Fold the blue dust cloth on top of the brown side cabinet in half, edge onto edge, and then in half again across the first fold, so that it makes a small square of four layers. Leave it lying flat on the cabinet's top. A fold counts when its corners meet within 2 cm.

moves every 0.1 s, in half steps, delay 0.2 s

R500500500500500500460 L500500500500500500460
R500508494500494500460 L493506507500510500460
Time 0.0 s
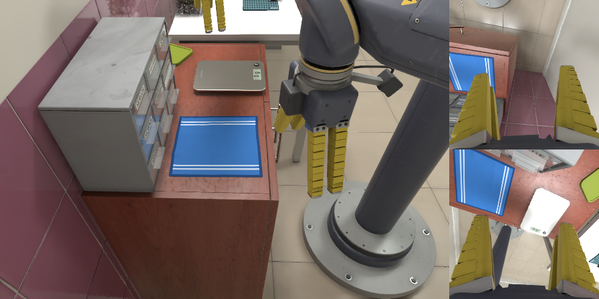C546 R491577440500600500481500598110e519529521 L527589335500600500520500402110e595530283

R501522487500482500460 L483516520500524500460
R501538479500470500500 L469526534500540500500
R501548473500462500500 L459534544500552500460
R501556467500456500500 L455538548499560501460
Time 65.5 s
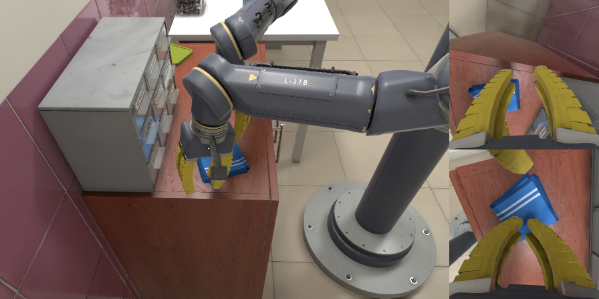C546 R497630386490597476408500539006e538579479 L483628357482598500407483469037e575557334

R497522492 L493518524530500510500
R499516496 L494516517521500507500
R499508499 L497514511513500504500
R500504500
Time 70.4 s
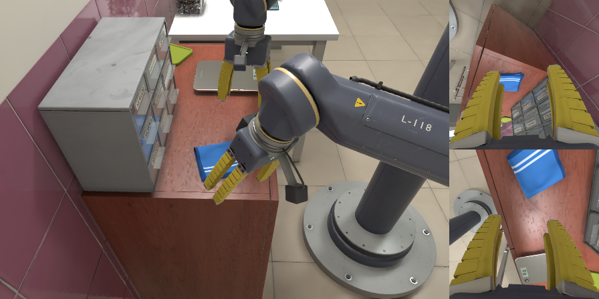C546 R511611408495599489407499537081e532569496 L503611342468593516421483441080e600564302

R534462554513498493500 L557464463501480499500
R527470541510498493500 L544472470500486500500
R516482524 L524486484499492499500
R507494510
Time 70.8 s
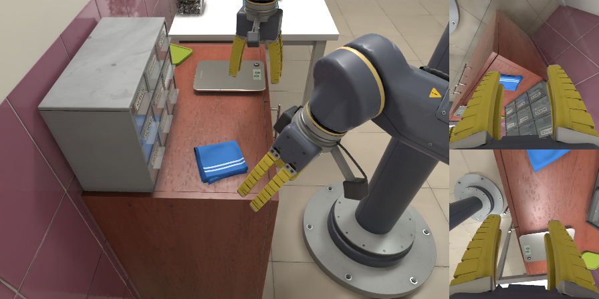C546 R519602420499600499406499534081e527558506 L517602334465593512431483429080e613562289

L500500500
L500500500
hold
hold
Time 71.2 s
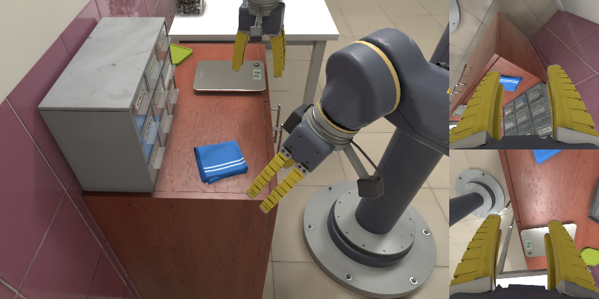C546 R520601422500600499406500534081e526557507 L518601333466593511432483428080e613561288

hold
hold
hold
hold
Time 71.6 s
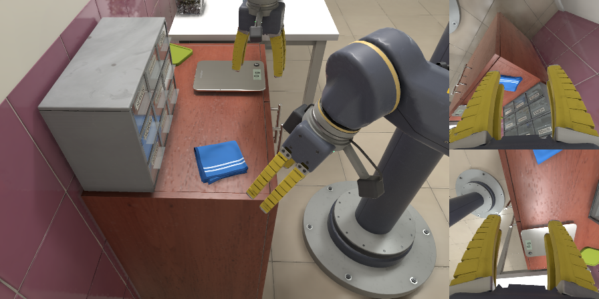C546 R520601422500600500406500534081e526557507 L518601333466593511432483429080e613561288

hold
hold
hold
hold
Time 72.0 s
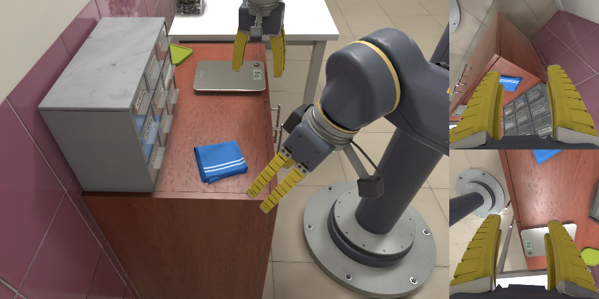C546 R519601422500600500406500534081e526557507 L518601333466593511432483429080e613561288

done
